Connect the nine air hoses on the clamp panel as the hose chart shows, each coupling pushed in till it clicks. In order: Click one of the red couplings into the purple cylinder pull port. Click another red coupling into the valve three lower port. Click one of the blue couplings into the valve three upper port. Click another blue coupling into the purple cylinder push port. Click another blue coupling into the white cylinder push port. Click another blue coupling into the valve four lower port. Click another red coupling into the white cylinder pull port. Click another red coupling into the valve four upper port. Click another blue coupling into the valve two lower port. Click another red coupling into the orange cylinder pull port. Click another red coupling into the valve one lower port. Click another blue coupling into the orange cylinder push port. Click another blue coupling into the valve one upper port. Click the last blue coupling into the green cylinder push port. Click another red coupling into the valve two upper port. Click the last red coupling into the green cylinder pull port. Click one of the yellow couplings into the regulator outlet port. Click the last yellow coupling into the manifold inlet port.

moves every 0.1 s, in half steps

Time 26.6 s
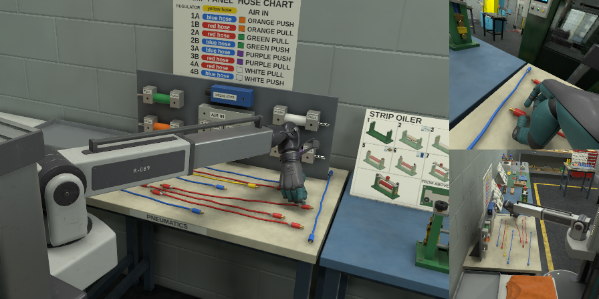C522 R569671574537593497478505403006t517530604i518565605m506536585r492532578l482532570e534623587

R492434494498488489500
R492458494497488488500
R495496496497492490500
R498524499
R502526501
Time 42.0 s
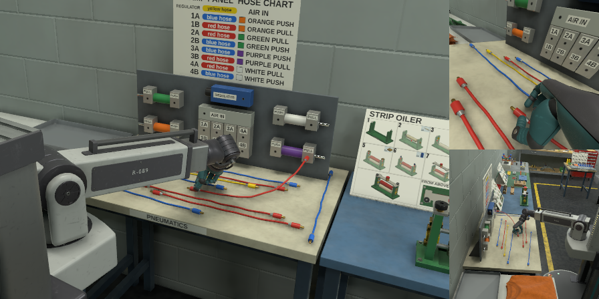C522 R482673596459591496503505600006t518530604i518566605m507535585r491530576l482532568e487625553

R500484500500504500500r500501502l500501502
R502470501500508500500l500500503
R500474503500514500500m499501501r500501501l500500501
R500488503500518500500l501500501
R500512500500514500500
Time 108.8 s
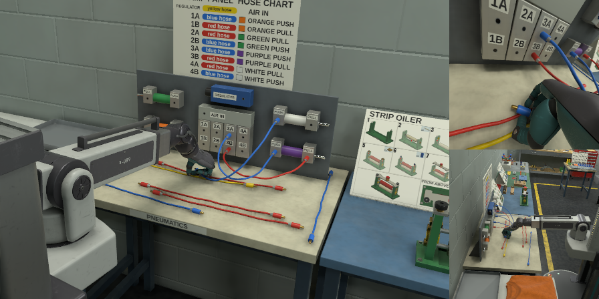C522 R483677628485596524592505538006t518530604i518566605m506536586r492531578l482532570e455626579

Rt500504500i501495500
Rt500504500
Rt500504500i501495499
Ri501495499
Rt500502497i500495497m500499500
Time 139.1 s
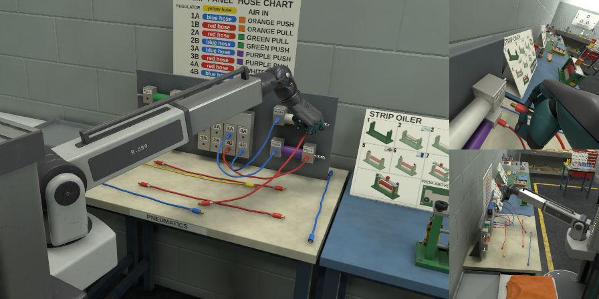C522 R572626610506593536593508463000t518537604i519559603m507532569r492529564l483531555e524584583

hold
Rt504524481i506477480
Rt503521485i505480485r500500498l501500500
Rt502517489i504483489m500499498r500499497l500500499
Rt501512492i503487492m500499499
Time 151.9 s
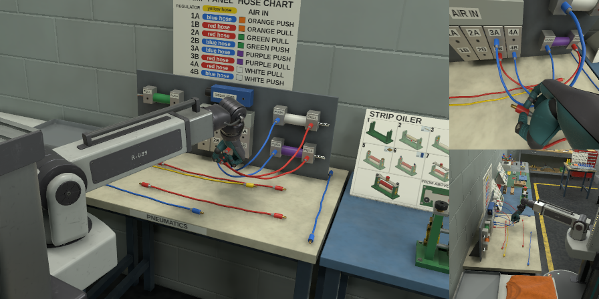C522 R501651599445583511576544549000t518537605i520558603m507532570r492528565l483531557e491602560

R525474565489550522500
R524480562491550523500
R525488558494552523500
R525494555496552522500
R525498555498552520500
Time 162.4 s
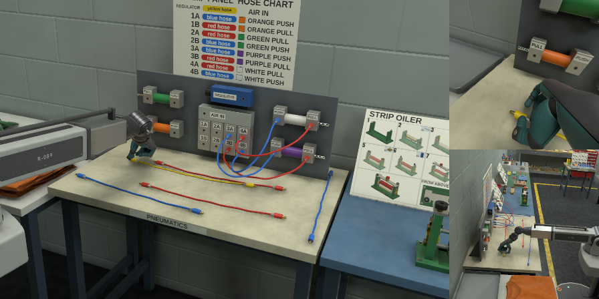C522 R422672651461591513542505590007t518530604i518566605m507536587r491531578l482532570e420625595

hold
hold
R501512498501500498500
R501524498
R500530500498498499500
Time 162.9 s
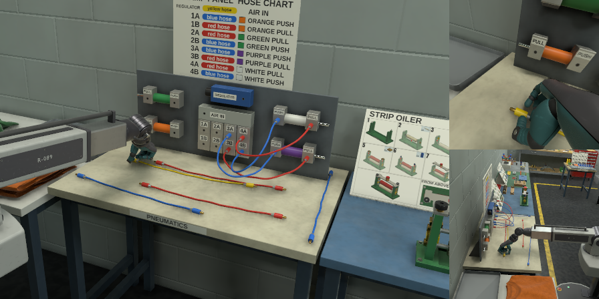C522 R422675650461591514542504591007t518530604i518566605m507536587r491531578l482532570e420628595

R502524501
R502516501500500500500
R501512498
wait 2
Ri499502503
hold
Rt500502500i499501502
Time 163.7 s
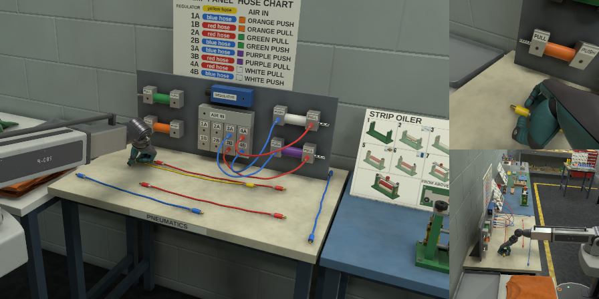C522 R422678651462591514542504591006t518530604i518564603m507536587r491531578l482532570e420630595

Rt500505500i500497501
hold
Rt500504500i500497501
Rt500501500i500501501
Rt501509495i502491496m500499498r500500498l500500499
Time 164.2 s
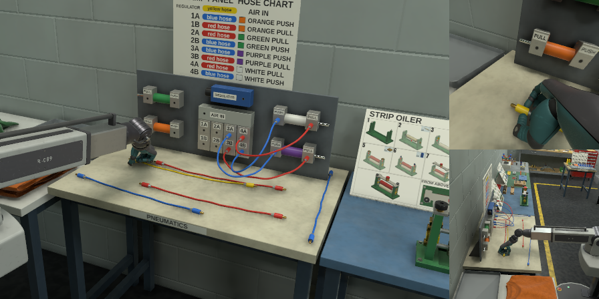C522 R422678650462591513542504591000t518534604i519561603m507536587r491531578l482532570e420630595

Rt502520488i504481488m500498496r500499496l501499497
Rt503527481i505476480m500498496l502499496
Ri505477481m500498496r500499496l502499496
Rt503527481m500498496r500499496l501500496
Rm500498496r500499496l501499496
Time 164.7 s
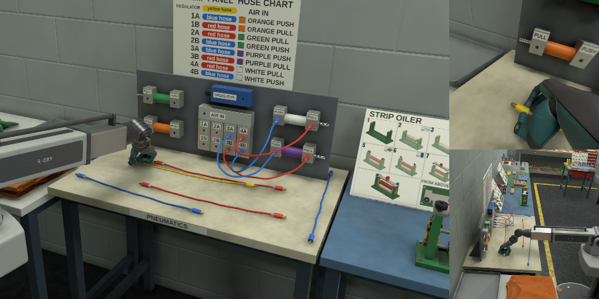C522 R422678650462591513542505591000t519536603i519559602m507534581r492530574l483531564e420630595

Ri506477481m500499496r500499496l501499496
Rm500499496r500499496l501500496
R500502500m500499496r500499496
R497482498m500499496r500499496
R489458492500498500500i506476480m500499496r500500496l500500498
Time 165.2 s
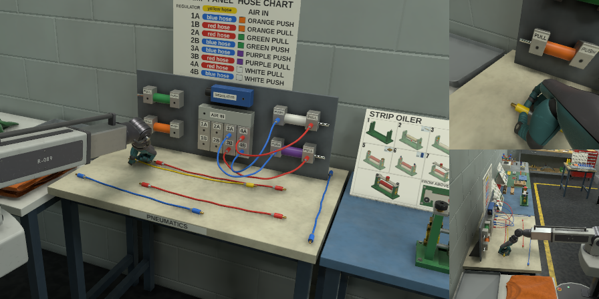C522 R421677650461591513542505591000t518537604i519559603m507532575r492528568l484530559e420629595

R462446470500492500500t503524481i506477481m500500497r500500496
R432452448500486500500t503521485i505480485m500500496r500500496l500500498
R409470431500478503500t502518487i504483488r500500496l500501499
R401492426500472503500t503520485i505481486m500501498
R407518430499474502500t503523482i505479484
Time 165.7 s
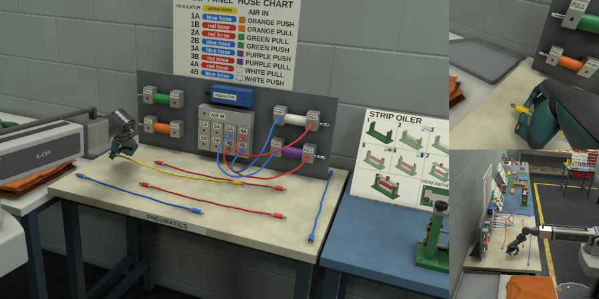C522 R404668637460591508529504596000t518536604i519559603m507532570r492528564l483531555e407621583

R423540442499480502500t504525479i506477481l500500501
R453550463499488502500t504526478i506476480
R482548484
R498530496i506477480
Rt503523482i505479484
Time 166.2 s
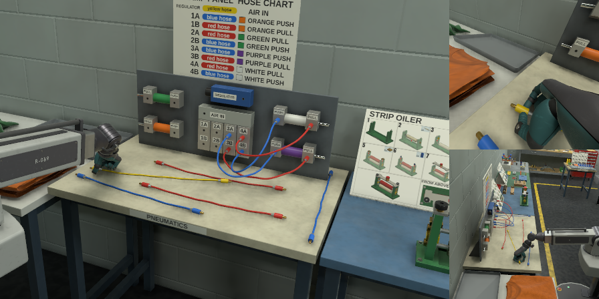C522 R392678628459591504520505598000t518536604i519559603m507532570r492528563l483531555e400629576

Rt502519486i504482488m500499499r500500498l501500500
R502502501m500500499
Rt502516489i503485490r500500499l500500501
Rt501506497i501494497m500500501r499500500l500500501
Rt500499500i500500499r500500501
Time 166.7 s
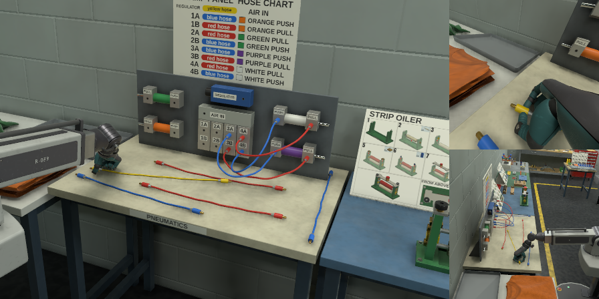C522 R392678628459591504519505598000t518536605i519559603m507532569r492528563l483531555e400629576

Ri500501500
Rt500499500
Rt500499500
Rt500496500i499502500m500500501
Rt500494500i499505501m500501506r500500503l500500502
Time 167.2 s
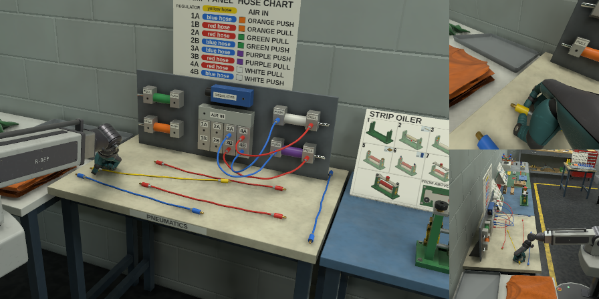C522 R392678628459591504519505598000t518533604i519561603m507532570r492528564l483531556e400629576

Rt499494500i498506502m500502510r499501506l500500509
Rt499497500m500501507l500499509
Rt500501500i499505503m500500507r499502509l499501507
Ri499505503m499501506l500501503
Ri499505503r500502504l500501502
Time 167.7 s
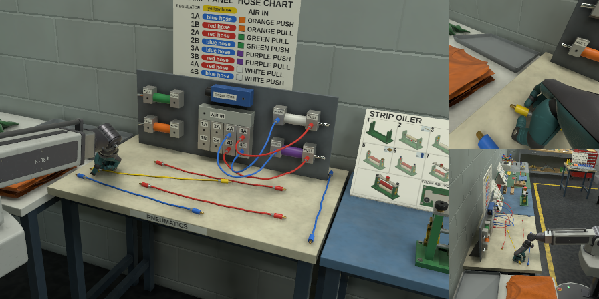C522 R392678628459591504519505598005t518529604i518564604m507533582r491530575l482531565e400629576

Ri499506503r500501503l500501505
R504500501i498506503m500501502r500501502l500501505
R512484501500506500500m500501502l500501504
R522466501497514500500m500501502
R539454501497528500500i500499500m500502502
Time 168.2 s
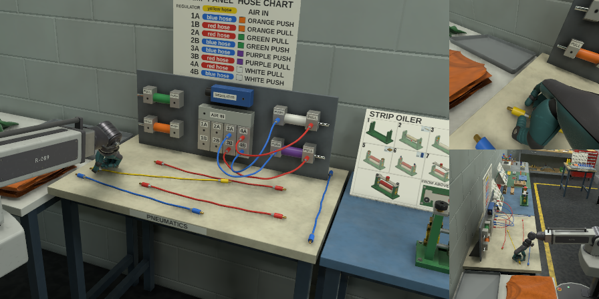C522 R394675628459591505524505597008t518530604i517570607m506535586r491532578l482532570e400626575

R554454500497540500500i501496499
R561460497499544502500i501496498
R561468497497544500500
R557476497497542500500
R555480496497540500500
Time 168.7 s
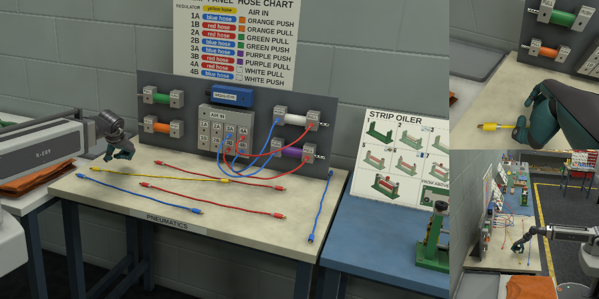C522 R409665628463591517557508582007t518530604i518566605m506536587r491532578l482532570e403618572

R555482493499540502500
R552484493500540500500
R551486490498540499500
R551488488497540500500
R552488486499540502500
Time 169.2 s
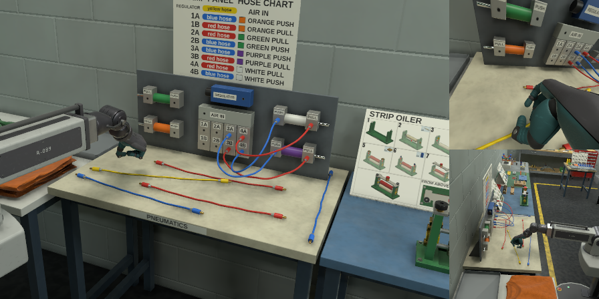C522 R422661626470591529582509557007t518530604i518566605m506536587r491532578l482532570e404614571

R553488484500540500500
R553490482498542499500
R552490479498544499500
R553492474498544499500
R554494470498544499500
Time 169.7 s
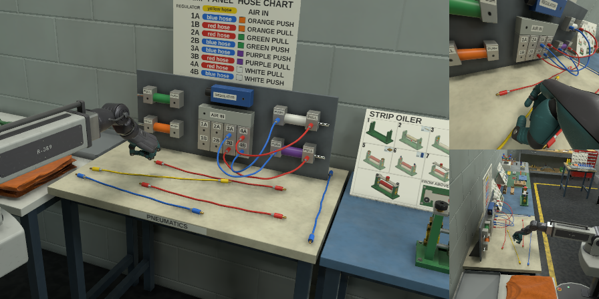C522 R436658621481591538597510523007t518530604i518566605m506536587r491532578l482532570e406612571

R555494466498548499500
R554496460498550499500
R553498454500550497500
R554500450500550497500
R552502446500552497500
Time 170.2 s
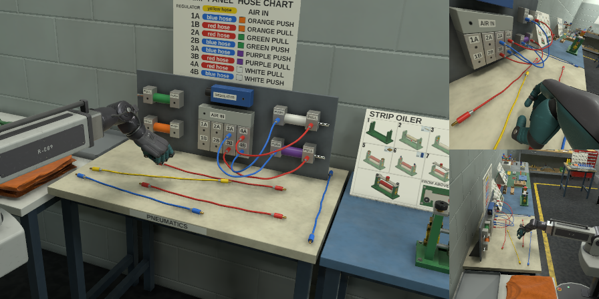C522 R450656610499591542598510481007t518530604i518566605m506536587r491532578l482532570e409611570

R550504445498556499500
R548506441497558498500
R547508438497558498500
R545508438497558498500
R542510439497558498500
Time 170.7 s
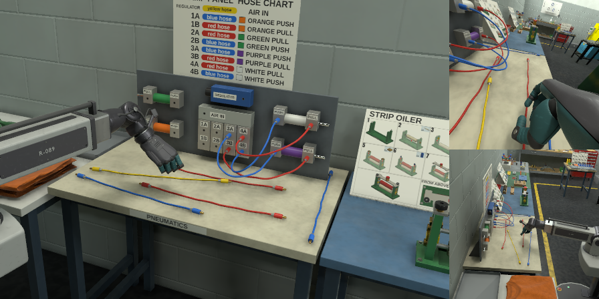C522 R463658595521591536576508436007t518530604i518566605m506536587r491532578l482532570e415612571

R539510442496558499500
R538510444497558500500
R537512445497558500500
R536514447497558500500
R535514449497558500500
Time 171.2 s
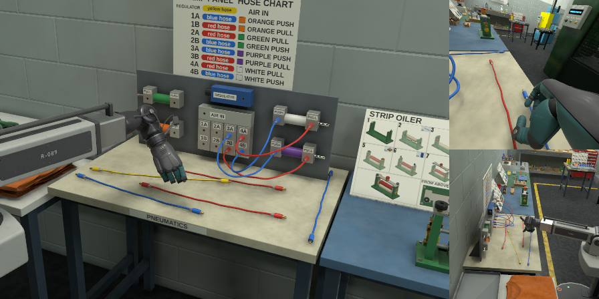C522 R473660579536591521535507407007t518530604i518566605m506536587r491532578l482532570e427614574

R533516447497558500500
R532520449497558500500
R531524451497558500500
R530528455497554500500
R527534460499548502500
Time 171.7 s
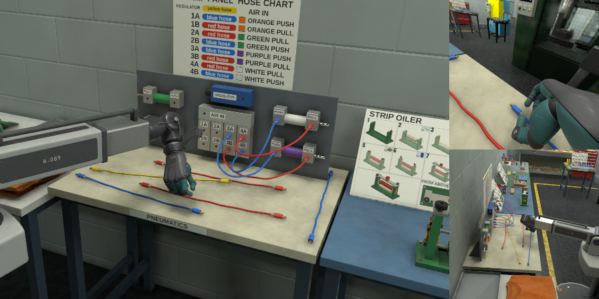C522 R482665566541591499485506401007t518530604i518566605m506536587r491532578l482532570e444619576

R520540470499536502500
R513540482499524502500
R507526490
hold
R500500500500500500500
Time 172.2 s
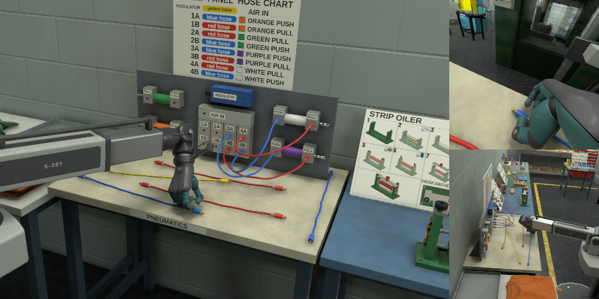C522 R485673560539591491466506406007t518530604i518566605m506536587r491532578l482532570e453625575

hold
R500502503
R499514502500502500500
R497524500
R497528500
R499526502
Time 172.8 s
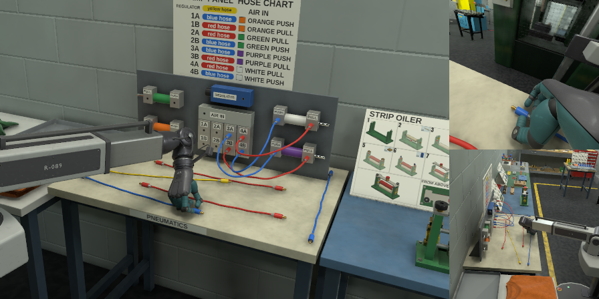C522 R484677560540591491465506406007t518530604i518566605m506536587r491532578l482532570e453629575

R500518503
R502510501
hold
Ri499501502
Rt500502499i500499501m500500499r500500499
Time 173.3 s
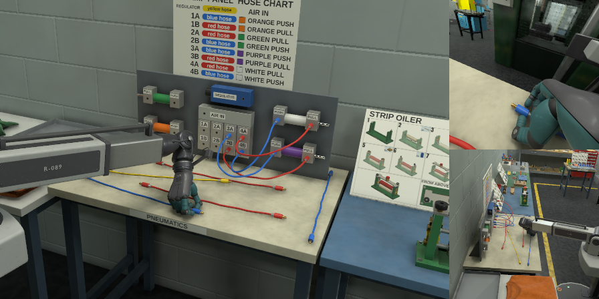C522 R484678560540591491465505406006t518530604i519564603m506536587r491532578l482532570e453630575

R500508503t500506497i500494499m500498496r500499496l501499497
Rt500509496i501492497m500498496l501499496
Rt501516492i502485492m500498496r500499496
Rt503523486i505480486m500498496r500499496l501499496
Rt503526484i503478483m500498496r500499496l501500496
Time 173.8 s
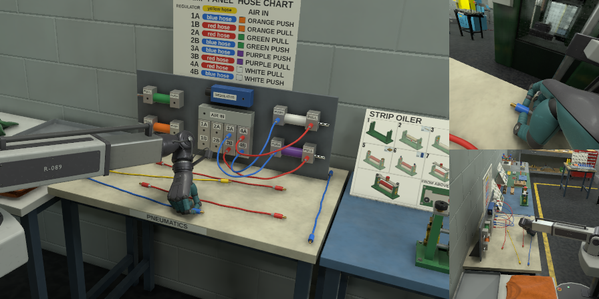C522 R484679561540591491465506406000t519535603i523559602m506534581r492530574l483531565e452630575

Rt503526482i501478483m500499496r500499496l501500496
Rt503526481i504478483m500499496r500499496l501500496
Rm501499496r500499496l501500496
Rm501499496r500499496l501500497
R503492502500498500500m500499496r500499496l500500497
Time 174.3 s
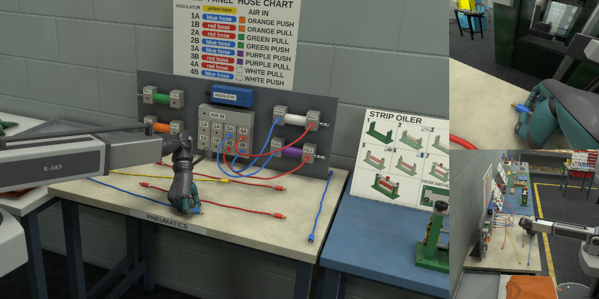C522 R484679561540591491465506406000t518536604i520558602m507532574r492529568l484531558e452630575

R505472506500494500500t504526480m500500497r500500496
R510456520499480502500t504524481i505479484m500500497r500500496
R514452535497464500500t503520484i504482487m500500497r500500496l500500498
R518460547497452500500t502516488i503485491m500500496r500500496
R518470557497446500500
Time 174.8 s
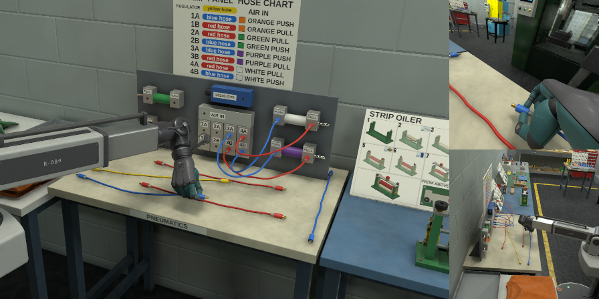C522 R487668569540592501493504400000t517536604i519559603m507532569r492528563l483531555e449622578

R513480564497446498500t503519486i504483488m500500499r500500499l501500501
R511484570498446496500t503521484i505480485l501500502
R506486576499446494500t504524481i506478482m500501501r500501500
R502486583501446496500t504526479i506477480
R496486591502446494500
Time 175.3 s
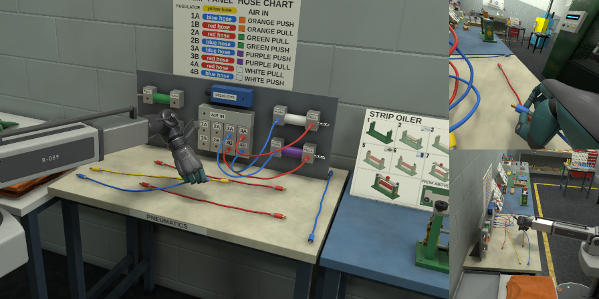C522 R488664589538591518540502408000t517537604i519558603m507532569r492529564l483531556e440619584

R492484596502448494500
R489484601502448494500
R489484601502450494500
R488486605503450492500
R489486608502450494500
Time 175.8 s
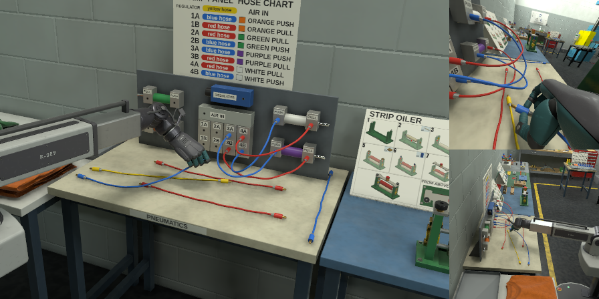C522 R485660616531589534576499435000t517537604i519558603m507533570r492529564l483531556e433617593

R495490605497452493500
R506494604491452491500
R526502593483460490500
R547514578477472491500
R552520565479482492500
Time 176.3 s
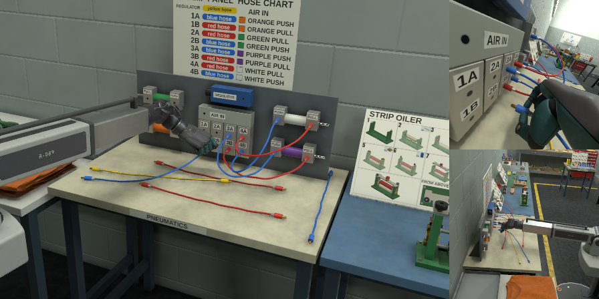C522 R490660640526592531592486465000t517537604i519558603m507533570r492529564l483531556e436619607

R541518552487492493500
R524512535
hold
Rt505522482i505480484
Rt504518486i504484488m500499498r500499497l500500499
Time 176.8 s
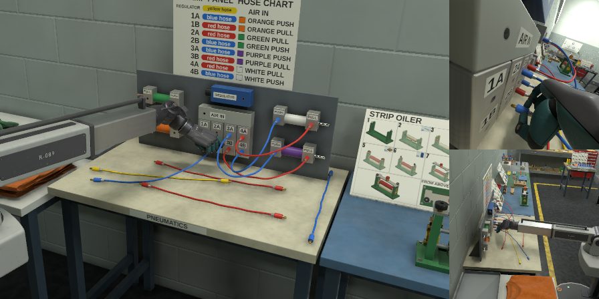C522 R495662645527592528593483467000t518536604i519559603m507533570r492529564l483531556e441622616

Rt503514490i503487491
Rt501512492i502489493m500500499
Rm500500501r499500500l500500501
R502498504503498500500
R502496511507496497500
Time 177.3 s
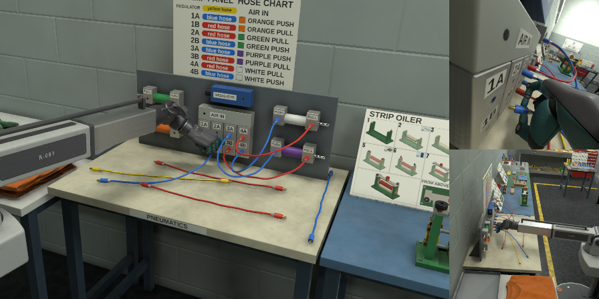C522 R495662646527591530593483467000t516536604i526558603m507532569r492528563l483531555e441622616

R502498511507494497500t504512491m500501501r500501500l501500502
R503500510
R504500508
R504500508
R504500508
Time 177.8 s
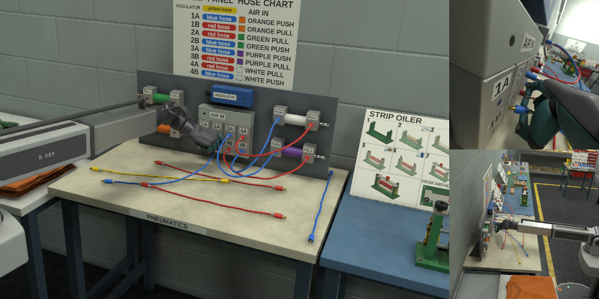C522 R495662648528590532593483469000t516537604i526558602m507533570r492529564l483531556e441622616

R503502510t505515490i496486491
R503502512t506518487i497484488
R503502512t507520485i499482486
R505502514t509523482i503480484
R505502516t510525479i504479483
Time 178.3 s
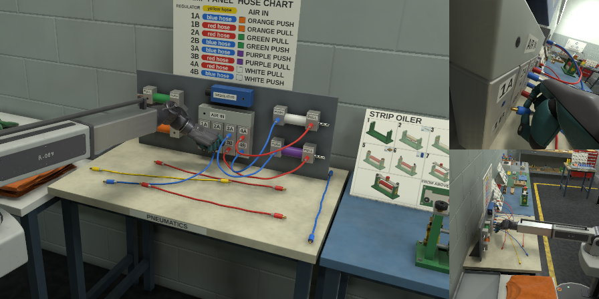C522 R495662649528590533593483469000t513537604i520558602m507533570r492529564l483531556e441622617

Rt511526478i505478482
Rt509525479
Rt509525479
hold
hold
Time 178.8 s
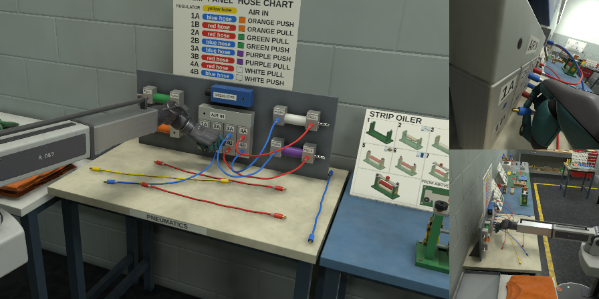C522 R496662650528590533593483469000t511538603i519558602m507533570r492529564l483531556e442622618

hold
hold
hold
R500504507
R496504502
R496504499
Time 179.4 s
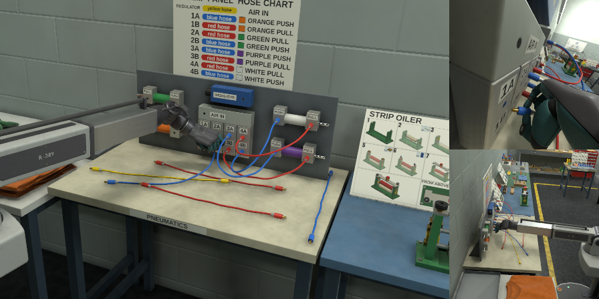C522 R495662650528590533594483469000t511538604i519558602m507533570r492529564l483531556e441622617

R496504495499506502500
R503504492499536502500
R509504491500562500500t509521482i505480484m500500499r500500498
R508502496498550499500t507518486i503483488m500499499l500500499
Rt507518486l501500500
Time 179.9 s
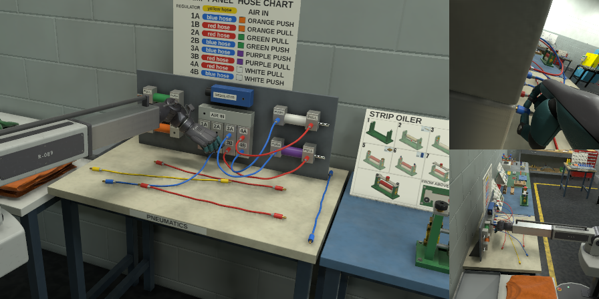C522 R496663648536590523580483442000t514537605i520559603m507532569r492529563l483531555e442623627

hold
Rt505513489i502487492
Rt504511491i501489494l500500501
hold
Rm500501500
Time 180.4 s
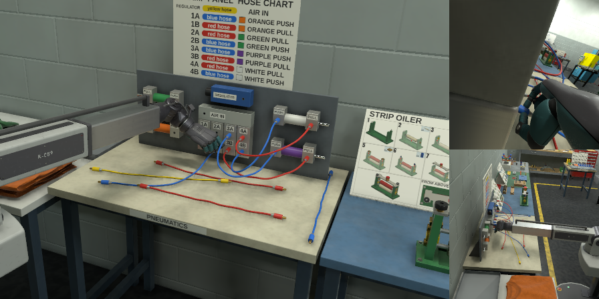C522 R496663648536591522580483442000t517537604i520559604m507532569r492529563l483531555e442623628

hold
hold
R491498479500502500500t501511492i502488492r499500500l501500501
R477496456500506500500
R461500435502516501500
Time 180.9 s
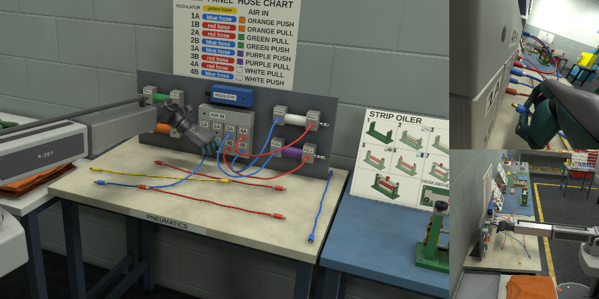C522 R493663642537590522578483440000t516536604i519559603m507532570r492529564l483531556e440623624

R452506420503528502500
R465512408504538505500t501513491i503487491
R487514399504544508500t501516490i503484489
R510512394504546508500t502518487i504482486
R521508389507544507500t503521485i504480484
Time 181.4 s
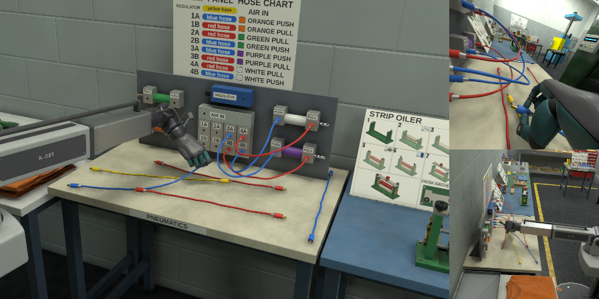C522 R489665616539591513553489416000t514536604i520558602m507532570r492529564l483531556e437623611

R528506390507542507500t504523482i504479482
R531504389507542507500t506525480i505478481
R534502391507544507500
R533502393508544506500
R532504395506544505500
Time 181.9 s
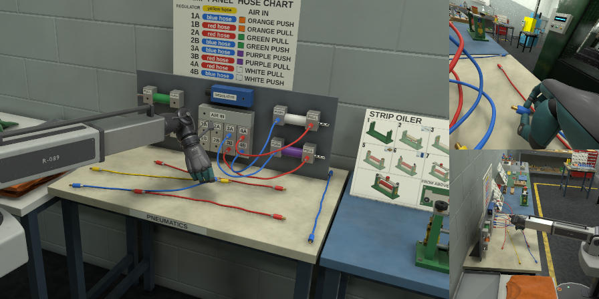C522 R497666588537593506518499402000t514537604i519558602m507532570r492529564l483531556e451621594

R531504396506546502500
R530508401506546502500
R528514404506546502500
R523528413504544501500
R520538425504540501500
